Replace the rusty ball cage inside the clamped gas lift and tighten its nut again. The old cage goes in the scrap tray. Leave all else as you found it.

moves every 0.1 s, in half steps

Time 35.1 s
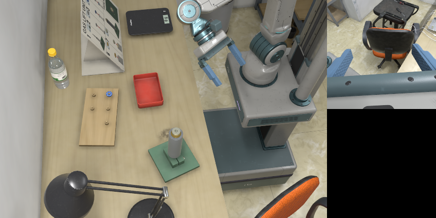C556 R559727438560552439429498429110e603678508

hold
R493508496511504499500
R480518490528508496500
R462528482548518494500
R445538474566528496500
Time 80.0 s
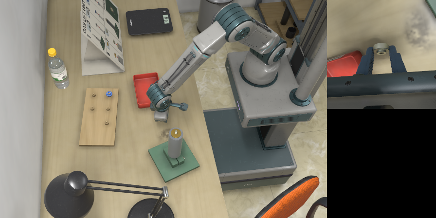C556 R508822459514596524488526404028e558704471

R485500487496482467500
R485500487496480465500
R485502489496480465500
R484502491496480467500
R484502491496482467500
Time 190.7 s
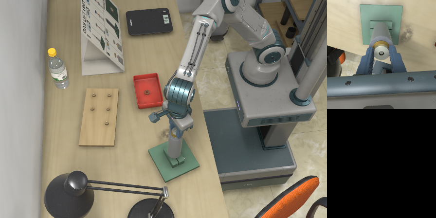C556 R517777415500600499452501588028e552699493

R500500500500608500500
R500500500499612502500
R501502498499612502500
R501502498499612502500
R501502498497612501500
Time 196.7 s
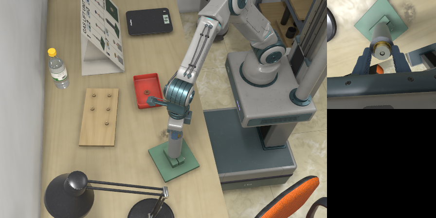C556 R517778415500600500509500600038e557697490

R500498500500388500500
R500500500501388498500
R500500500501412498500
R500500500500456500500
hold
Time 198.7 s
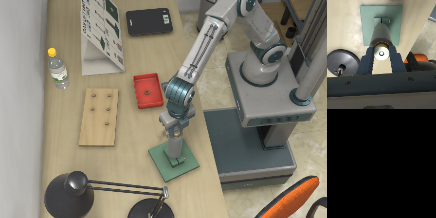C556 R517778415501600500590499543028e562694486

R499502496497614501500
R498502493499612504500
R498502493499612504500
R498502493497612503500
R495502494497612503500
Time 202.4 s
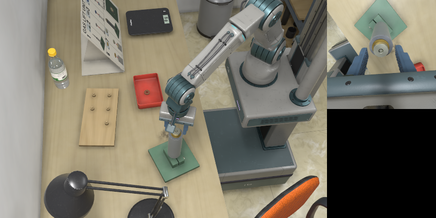C556 R517774414499600499402500520050e580691473

R501444503490476512527
R503452505487470515500
R505460504486468517500
R505466504488468517500
R505468506490470518500
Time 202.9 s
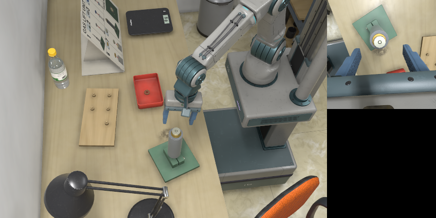C556 R518762415488598487401487495077e587685483

R506468508490470520500
R506466508490470520500
R509462511491472520500
R511462512494474519500
R513464512495482515500
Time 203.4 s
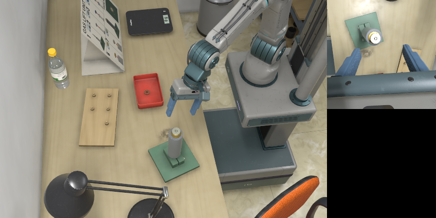C556 R520753418475593474410468472077e596680494

R511468512498490508500
R506482508499494504500
R501494503
hold
hold
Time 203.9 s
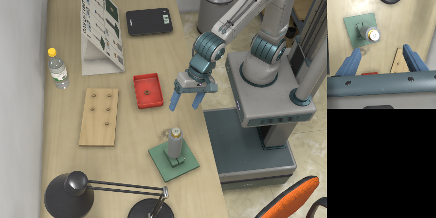C556 R521748419473592471413464467077e599679498

hold
hold
hold
hold
hold
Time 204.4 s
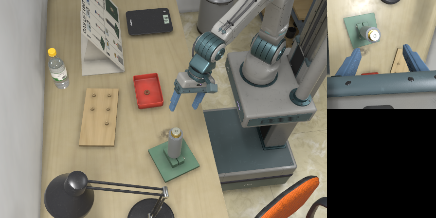C556 R521748419473592471413464467077e599679498

done
